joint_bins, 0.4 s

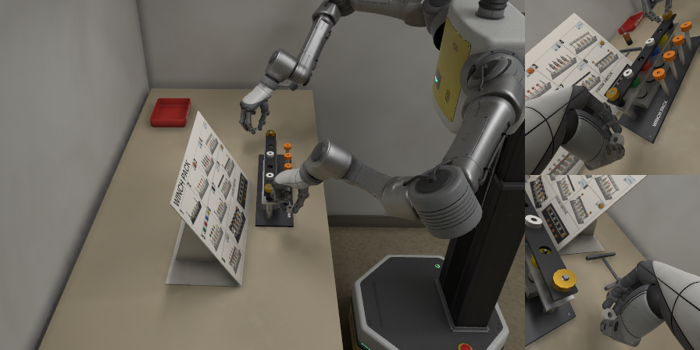R joints 67 63 -96 109 36 -33 62, 652 -205 92, 0 0 -100, 86 50 1, 13, tips 16 34 134, 26 63 135, 7 64 135, -11 44 63. L joints 50 72 -81 129 27 -45 63, 542 221 107, 1 0 -100, -87 50 -1, 13, tips 16 -35 134, 25 -65 135, 6 -63 135, -11 -44 63. Torso joints 773. Base. Camera 582 1278 988, 3 -80 -59, -100 -3 0

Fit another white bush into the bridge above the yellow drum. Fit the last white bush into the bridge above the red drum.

146 127 131 154 135 102 142 0 128 131 128 127 126 128 127 127 128 128 129 127 158 97 128 127 147 95 139 0 128 128 129 129 129 128 128 129 127 128 127 126 129 128 128 128
